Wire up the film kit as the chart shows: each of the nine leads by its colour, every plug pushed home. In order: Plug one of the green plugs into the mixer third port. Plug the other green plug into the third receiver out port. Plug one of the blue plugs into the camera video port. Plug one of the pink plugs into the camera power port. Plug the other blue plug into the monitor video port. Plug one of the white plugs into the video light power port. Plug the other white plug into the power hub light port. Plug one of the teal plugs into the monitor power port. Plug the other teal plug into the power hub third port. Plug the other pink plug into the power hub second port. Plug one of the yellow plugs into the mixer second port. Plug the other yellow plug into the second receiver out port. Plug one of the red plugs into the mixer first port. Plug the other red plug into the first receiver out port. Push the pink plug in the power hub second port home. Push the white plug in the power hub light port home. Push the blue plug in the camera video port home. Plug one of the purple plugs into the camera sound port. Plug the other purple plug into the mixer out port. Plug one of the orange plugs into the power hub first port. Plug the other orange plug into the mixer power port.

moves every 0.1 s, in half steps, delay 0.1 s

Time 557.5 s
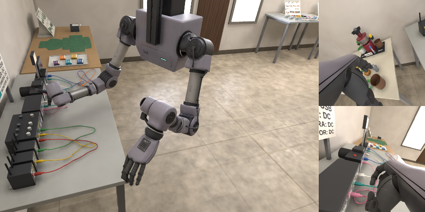C535 R342701538461592507493490599006t516531608i522561609m505543574r489540566l473538559e431666554 L483661382500600500568500573096t515512623i526394624m505394625r484394622l460398603e537664448

hold
hold
hold
hold
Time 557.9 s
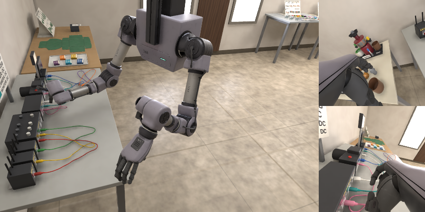C535 R343701540461592508494489599006t516531608i522561609m505543574r489540566l473538559e431666554 L481661382500600500569500572096t515512623i526394624m505394625r484394622l460398603e537664448

hold
R496508498t500501500
R492516495t500503499i500497499m500500499r500500498l500500499
R487526494t500501500i500499500m500500501r500500499l500500501
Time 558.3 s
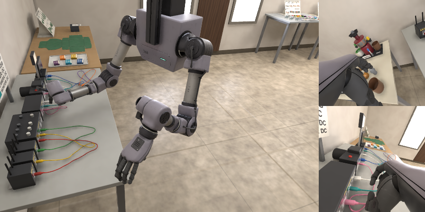C535 R342702540461592508494489599004t516532608i522561609m505544574r489540566l473538559e431665553 L481661382500600500569500572096t515512623i526394624m505394625r484394622l460398603e537664448

R483534491t500503499i500497499m500500499r500500499l500500499
R482536490t500499501i500501501m500500501r500500501l500500501
R485534490
R487528494
